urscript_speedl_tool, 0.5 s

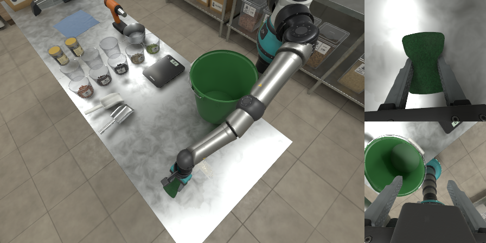R 74 320 651, 0 100 0, 5 0 100, 80. L -69 822 108, -24 94 -24, -72 0 70, 40. Camera 1722, -4 89 45, 100 5 0

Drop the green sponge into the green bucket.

speedl(in_tool([0.000, 0.000, 0.000, 0.00, 0.00, 0.00]), a=5) # right
rq_move(0) # right
speedl(in_tool([0.003, -0.073, 0.004, 0.05, 0.00, -0.10]), a=5) # left
rq_move(135) # left
